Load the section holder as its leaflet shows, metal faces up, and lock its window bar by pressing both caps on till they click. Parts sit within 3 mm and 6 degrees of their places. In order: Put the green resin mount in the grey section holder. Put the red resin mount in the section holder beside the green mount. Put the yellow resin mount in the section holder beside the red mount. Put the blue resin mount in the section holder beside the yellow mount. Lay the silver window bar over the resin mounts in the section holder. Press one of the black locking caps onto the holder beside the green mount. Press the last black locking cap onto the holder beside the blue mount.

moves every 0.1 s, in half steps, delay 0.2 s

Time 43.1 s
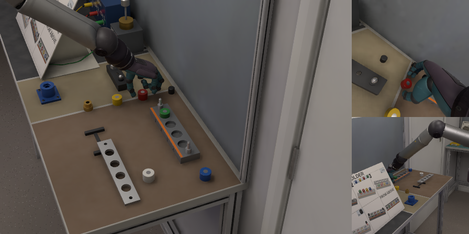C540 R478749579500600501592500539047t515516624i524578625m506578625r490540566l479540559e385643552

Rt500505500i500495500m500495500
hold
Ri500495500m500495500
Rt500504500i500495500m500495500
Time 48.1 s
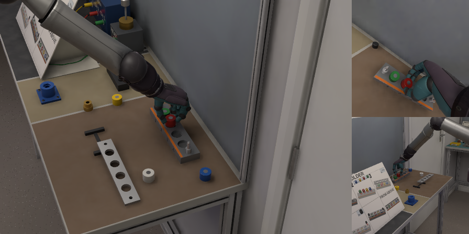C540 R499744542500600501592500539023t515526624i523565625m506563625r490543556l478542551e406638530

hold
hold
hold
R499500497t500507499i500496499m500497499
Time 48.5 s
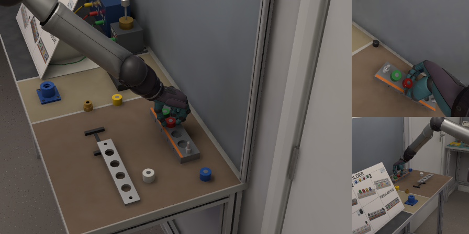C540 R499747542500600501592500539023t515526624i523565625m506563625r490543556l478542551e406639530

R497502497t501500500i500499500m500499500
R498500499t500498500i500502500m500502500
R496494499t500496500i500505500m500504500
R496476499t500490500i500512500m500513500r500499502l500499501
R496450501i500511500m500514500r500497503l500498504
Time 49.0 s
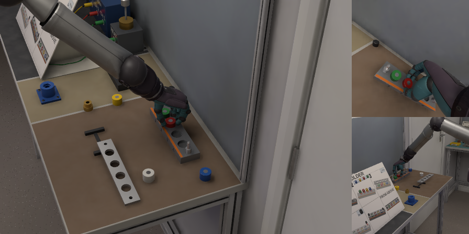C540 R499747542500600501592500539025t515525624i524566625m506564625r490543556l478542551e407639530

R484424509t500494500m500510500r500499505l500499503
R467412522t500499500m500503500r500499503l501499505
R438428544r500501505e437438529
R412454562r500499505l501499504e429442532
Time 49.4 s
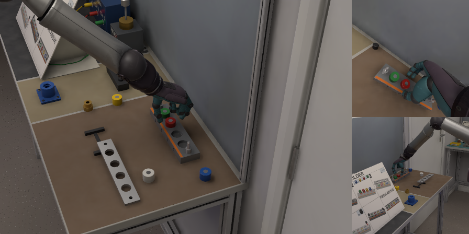C540 R499741543500600501592500539047t515516624i524577625m506578625r490541559l478540554e404635531

R397478576e425452537
R390492582r500500502l500500502e422462540
R390496584r500500501l500500501e421470542
R390500584r500500501e419476543
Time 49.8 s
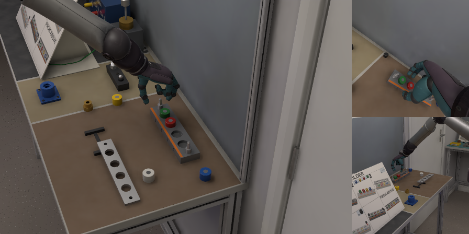C540 R487732551500600501592499539047t515516624i524578625m506578625r490540565l479539559e393626535

R391504580e422482540
R396512571e430490537
R419528554e458498523
R446540534e490506509
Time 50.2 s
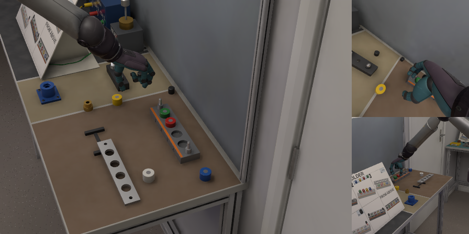C540 R470732565500600501592500539047t515516624i524578625m506578625r490540566l479539560e381621542

R472536513e508508503
R486522504e511506500
Re504502499
Re502502501
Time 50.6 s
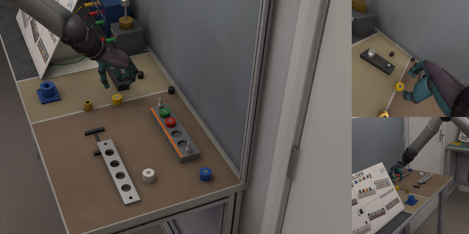C540 R460737573500600501592500539047t515516624i524578625m506578625r490540566l479539560e377621544

Re499502502
Re499502502
Re499502502
Re499502502
R499508497
R499526496
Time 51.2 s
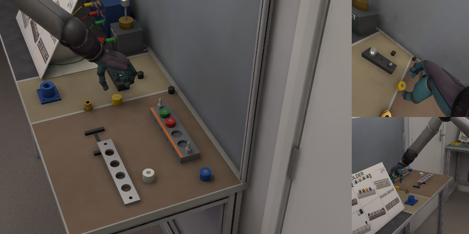C540 R459738573500600501592500539047t515516624i524578625m506578625r490540566l479539560e377621544

R499544496
R499554496
R498552499
R500542500
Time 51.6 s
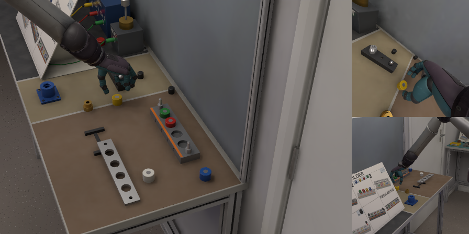C540 R459743572500600501592500539047t515516624i524578625m506578625r490540566l479539560e379622544

R501528498
hold
hold
hold
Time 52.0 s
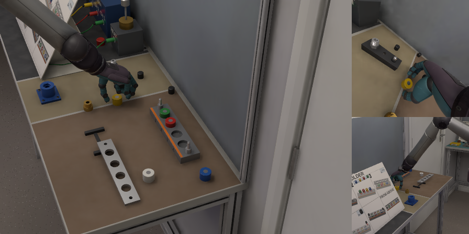C540 R459749573500600501592500539047t515516624i524578625m506578625r490540566l479539560e378630550

hold
Rt500505500i500495500m501495500
hold
Rt500505500m500495500
Rt500504500i500496500m500495500
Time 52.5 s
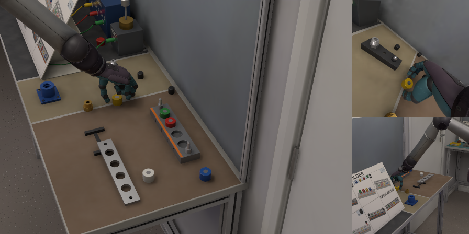C540 R459750573500600501592500539047t515516624i524578625m506578625r490540566l479539560e378631551

Rt500504500i500496500m500495500
Rt500504500i500496500m500495500
Rt500504500i500496500m500495500
Rt500504500i500496500m500495500
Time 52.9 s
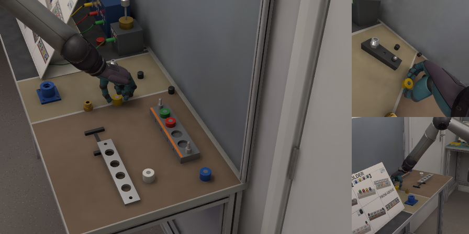C540 R459750573500600501592500539033t515523624i524571625m506570625r490540566l479539560e378631551

Rt500505500i500496500m500495500
Rt500499500i500496500m500500499
R499496497i500495500m500501499
R499482497t500506499i500499500m500497499
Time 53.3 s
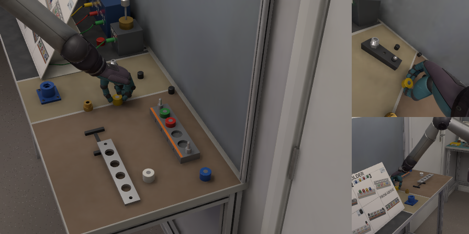C540 R459750573500600501592500539025t515526625i524566625m507566626r490540566l479539560e378631551

R497464497t501513497i499498499m500494499r500500498l500500498
R499442497i499499499r500500497l501500497
R499432496i499496498e512436447
R499444496m499493498r500500497l501501497e499456468
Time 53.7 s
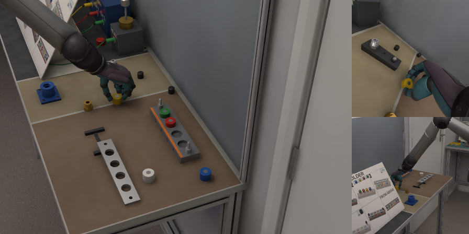C540 R459748573500600501592500539024t515526625i524565626m507565625r490540566l479539559e378629549

Rt500510498i499495499r500500497e491480490
Rt500511497l500500498
Rm500493497r500500497l500500498
Rt500512497l500500498
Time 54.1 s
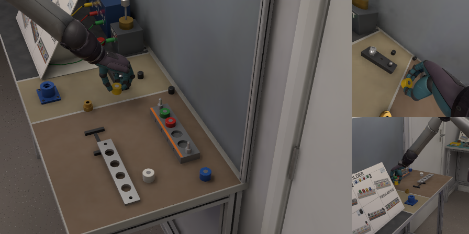C540 R459739573500600501592500539023t515527624i524566625m506565626r490540562l479540555e379621542

Rr500501497l500501498
R499486497i500495498l500501498
R499464497t500513497
R512450483r499501498l500501499
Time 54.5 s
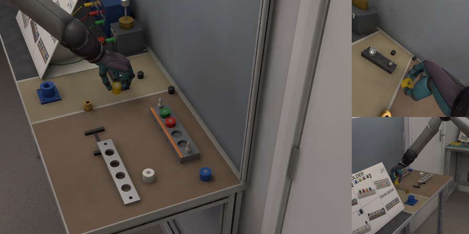C540 R459739573500600501592500539023t515527624i523565625m506565625r490540559l479540553e379620542

R537454460i499495499m500492497l500501499
R568468433t500514497e539496474
R592482414r500502499e567504460
R602490403t500514496i499494499e581510452
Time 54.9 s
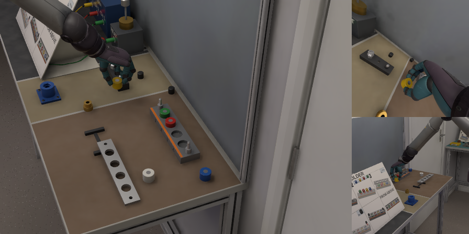C540 R461733571500600501592500539023t515527624i524565625m506565625r490542556l478541551e375619544

R604494399e581518450
R604496397t500515496e581526452
R606496398e578534453
R606498398e577540455
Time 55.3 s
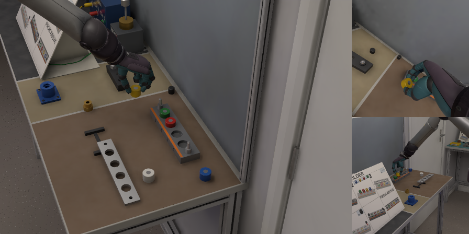C540 R477731557500600501592500539023t515527624i524565625m507565625r490543556l478542551e387620537

R604498399e574544454
R592502409e567544456
R572512430e556542462
R546516453
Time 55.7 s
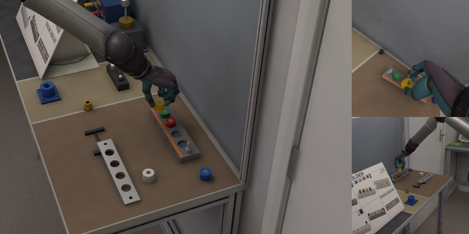C540 R494731541499600501592500539023t515527624i524565625m507565625r490543556l478542551e399626530

R524512475
hold
hold
hold
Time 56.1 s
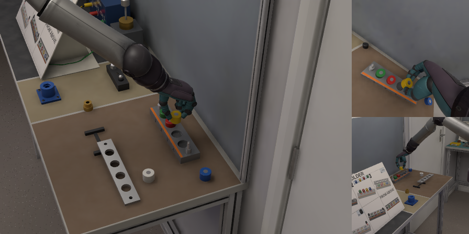C540 R503733532499600501592500539023t515527624i524565625m507565625r490543556l478542551e406631525

R499518497496500494500
R498538499493500491500
R498554499491500490500
R497558501493500491500
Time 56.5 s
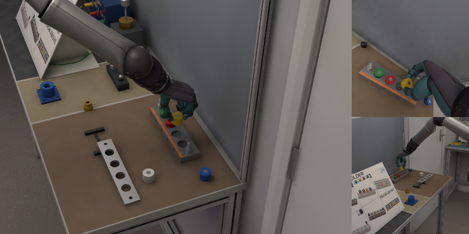C540 R504734532500600500592500539023t515527624i524565625m506565625r490543556l478542551e406632524

R498548499
R499538497
R499528497
R497524497
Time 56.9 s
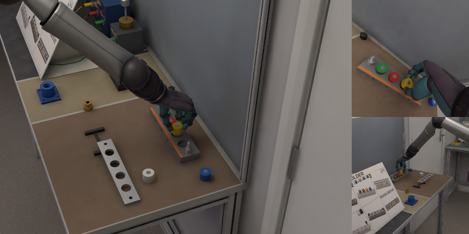C540 R504743532505600496592497539023t515527624i524565625m506565625r490543556l478542551e408635525

R498518495
hold
hold
R499504497
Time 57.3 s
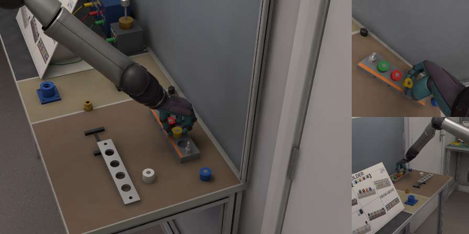C540 R504747532505600496592497539023t515527624i524565625m507564625r490543556l478542551e410638524

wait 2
Rt500507498i500497499m500496498
R497506497t501500500i500500501m500499500
R497504497t500498500i500502500m500502500
R497498497t500496500i500504500m500504500
R496480499t500490500i500511499m500511500r500499502l500499501
R498454495t500486500i500512499m500513500r500496504l501497503
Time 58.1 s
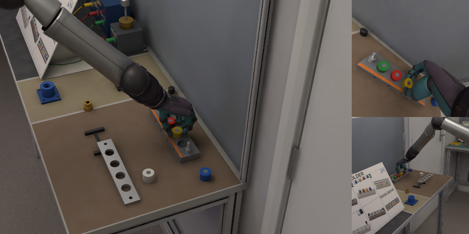C540 R504747532506600496592496539024t515526624i524566626m507565625r490543556l478542551e410638524

R506420483t500490500i500508500m500509500r500499505l500499504
R516404461502500501500t500497500m500503500r500499503l500499503
R532422428503500503500t500502500r500501505l500500502
R546452400504500506500l500500503e529500449
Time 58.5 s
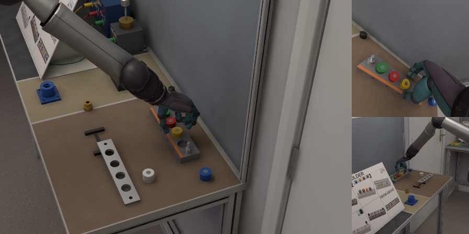C540 R504742532506600496592496539049t515514624i524577625m507578625r490540559l478539554e408635525

R558480378504500506500e551522429
R565494370506500506500r500500502l500500503e558540421
R564502372506500506500e560550415
R560512379504500506500r500499501l501500501
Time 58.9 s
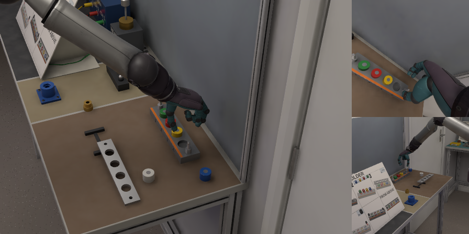C540 R510732519503600497592498539047t515516624i524578625m507578625r490541564l478540557e411633518

R544530405503500503500r500499501l501500501
R527544435
R512538466
R505522487
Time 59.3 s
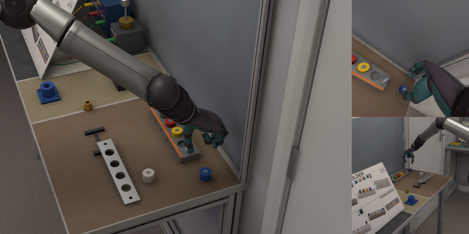C540 R519733502500600500592500539047t515516624i524578625m507578625r490541565l478540559e419641506

hold
hold
hold
hold
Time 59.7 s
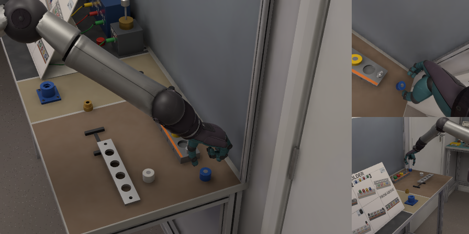C540 R522739496500600500592500539047t515516624i524578625m507578625r490540566l479539559e422645502

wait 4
R498516499
R498534499
R498550499
R496552499
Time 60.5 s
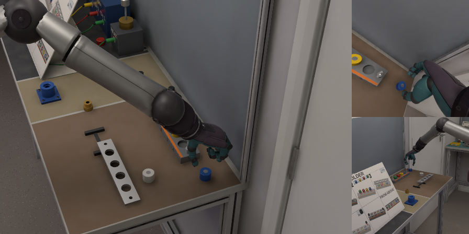C540 R522739496500600500592500539047t515516624i524578625m507578625r490540566l479539559e422646502

R498544499
R498534499
R498520499
hold
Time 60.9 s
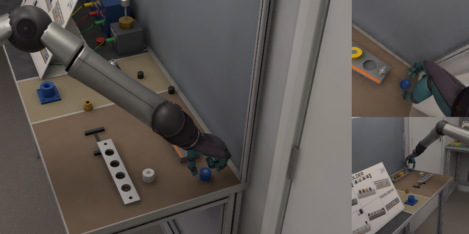C540 R522748496500600500592500539047t515516624i524578625m507578625r490540566l479539559e423651502

hold
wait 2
Rt500505500i500495500m500495500
hold
Ri500495500m500495500
